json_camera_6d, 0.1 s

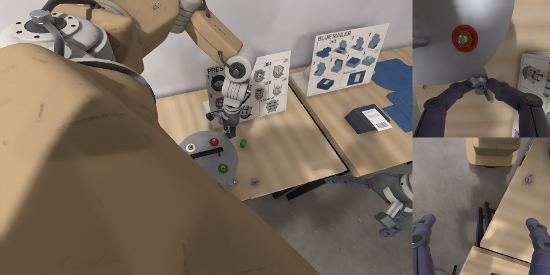R 369 165 437, 0 50 87, -57 -71 41, 126, tips 0 -74 146, 0 74 147. L 84 -26 713, 0 50 87, -30 -83 47, 14, tips 0 15 145, 0 -15 146. Base. Head 55 60. Camera 780, 0 -50 -87
{"right": {"position": [0.369, 0.165, 0.437], "rotation": [-0.819, 0.498, -0.286, -0.574, -0.708, 0.411], "gripper": 0.126, "thumb": [0.000, -0.074, 0.146], "index": [0.000, 0.074, 0.147]}, "left": {"position": [0.084, -0.026, 0.713], "rotation": [-0.953, 0.266, -0.148, -0.304, -0.827, 0.473], "gripper": 0.014, "thumb": [0.000, 0.015, 0.145], "index": [0.000, -0.015, 0.146]}, "base": [0.000, 0.000, 0.000], "head": [0.959, 1.046]}

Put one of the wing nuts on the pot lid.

{"right": {"position": [0.369, 0.165, 0.437], "rotation": [-0.819, 0.499, -0.285, -0.574, -0.708, 0.411], "gripper": 0.126, "thumb": [0.000, -0.074, 0.146], "index": [0.000, 0.074, 0.147]}, "left": {"position": [0.085, -0.027, 0.713], "rotation": [-0.998, 0.056, -0.028, -0.062, -0.866, 0.497], "gripper": 0.000, "thumb": [0.000, 0.010, 0.143], "index": [0.000, -0.008, 0.143]}, "base": [0.000, 0.000, 0.000], "head": [0.959, 1.046]}
